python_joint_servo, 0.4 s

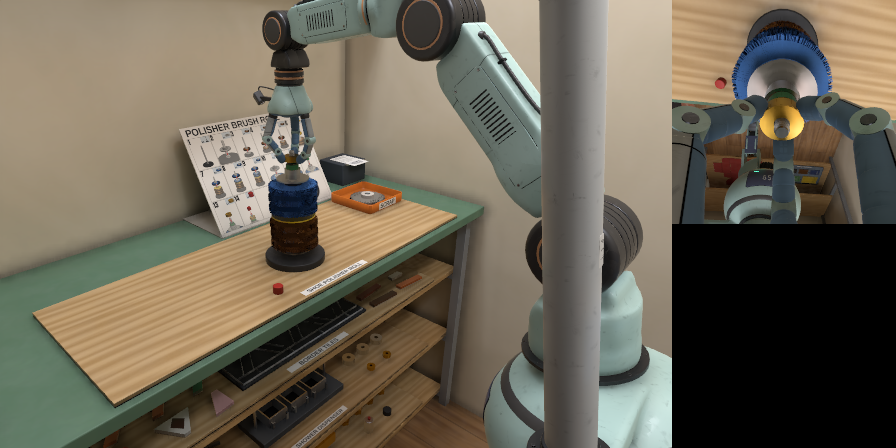R joints 2 27 62 0 81 112, 565 -23 257, 0 0 -100, -41 -91 1, 26, tips 0 -23 146, 17 9 145, -18 10 146. Torso joints 204. Base. Camera -182 671 535, 61 -68 -40, -75 -67 0
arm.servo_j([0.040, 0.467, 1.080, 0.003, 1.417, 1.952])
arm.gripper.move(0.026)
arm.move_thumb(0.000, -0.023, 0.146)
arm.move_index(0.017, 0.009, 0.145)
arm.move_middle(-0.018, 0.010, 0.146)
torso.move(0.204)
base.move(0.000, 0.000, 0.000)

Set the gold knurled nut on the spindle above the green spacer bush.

arm.servo_j([0.037, 0.461, 1.093, -0.001, 1.410, 2.702])
arm.gripper.move(0.012)
arm.move_thumb(0.000, -0.002, 0.136)
arm.move_index(-0.006, -0.003, 0.131)
arm.move_middle(0.005, -0.008, 0.130)
